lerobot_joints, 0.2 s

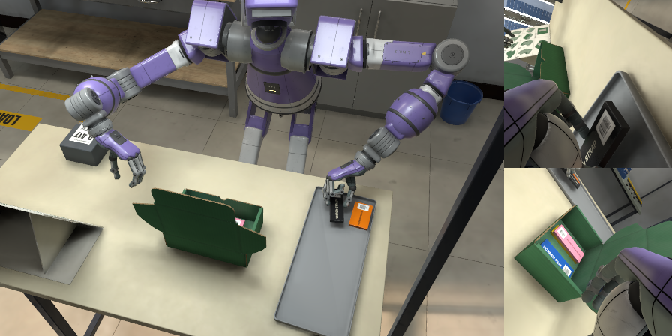R joints 77 53 -22 93 93 -89 -70, 542 -280 990, 35 -1 -94, 2 100 0, 43, tips 15 18 124, 21 75 125, 4 76 125, -12 76 122. L joints 77 102 -87 134 101 -9 -86, 360 282 842, 56 6 -83, -13 99 -2, 22, tips 14 -21 124, 15 -72 125, 6 -44 67, -10 -41 60. Torso joints 390. Base. Camera 1225 287 1916, -64 -20 -74, -28 96 -2
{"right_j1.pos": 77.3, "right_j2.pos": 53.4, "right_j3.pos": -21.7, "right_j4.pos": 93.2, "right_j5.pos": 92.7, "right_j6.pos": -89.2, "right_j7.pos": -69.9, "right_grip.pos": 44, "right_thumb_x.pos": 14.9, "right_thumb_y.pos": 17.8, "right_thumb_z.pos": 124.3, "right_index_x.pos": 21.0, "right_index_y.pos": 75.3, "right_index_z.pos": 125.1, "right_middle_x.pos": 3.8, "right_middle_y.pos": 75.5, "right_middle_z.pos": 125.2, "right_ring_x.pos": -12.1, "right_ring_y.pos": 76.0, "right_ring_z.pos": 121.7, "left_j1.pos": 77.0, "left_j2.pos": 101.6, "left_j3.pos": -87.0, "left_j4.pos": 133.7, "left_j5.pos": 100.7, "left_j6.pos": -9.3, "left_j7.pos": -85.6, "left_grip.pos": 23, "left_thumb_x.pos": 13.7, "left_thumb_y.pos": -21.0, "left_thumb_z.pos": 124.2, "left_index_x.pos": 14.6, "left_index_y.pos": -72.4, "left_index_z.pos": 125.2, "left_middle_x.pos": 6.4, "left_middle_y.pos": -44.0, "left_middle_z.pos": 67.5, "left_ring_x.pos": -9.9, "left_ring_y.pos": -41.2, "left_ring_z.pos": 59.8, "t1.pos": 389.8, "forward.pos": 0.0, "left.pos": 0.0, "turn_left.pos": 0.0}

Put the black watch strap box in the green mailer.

{"right_j1.pos": 77.3, "right_j2.pos": 53.4, "right_j3.pos": -21.6, "right_j4.pos": 93.2, "right_j5.pos": 92.7, "right_j6.pos": -89.2, "right_j7.pos": -69.9, "right_grip.pos": 45, "right_thumb_x.pos": 15.3, "right_thumb_y.pos": 18.4, "right_thumb_z.pos": 124.0, "right_index_x.pos": 21.0, "right_index_y.pos": 75.4, "right_index_z.pos": 125.1, "right_middle_x.pos": 3.8, "right_middle_y.pos": 75.7, "right_middle_z.pos": 126.0, "right_ring_x.pos": -12.1, "right_ring_y.pos": 75.8, "right_ring_z.pos": 121.6, "left_j1.pos": 76.7, "left_j2.pos": 101.7, "left_j3.pos": -84.6, "left_j4.pos": 134.4, "left_j5.pos": 97.8, "left_j6.pos": -10.6, "left_j7.pos": -81.2, "left_grip.pos": 7, "left_thumb_x.pos": 13.8, "left_thumb_y.pos": -26.0, "left_thumb_z.pos": 123.4, "left_index_x.pos": 15.6, "left_index_y.pos": -67.1, "left_index_z.pos": 124.4, "left_middle_x.pos": 6.5, "left_middle_y.pos": -44.0, "left_middle_z.pos": 67.6, "left_ring_x.pos": -10.0, "left_ring_y.pos": -41.1, "left_ring_z.pos": 59.9, "t1.pos": 389.8, "forward.pos": -0.2, "left.pos": -0.1, "turn_left.pos": 0.0}
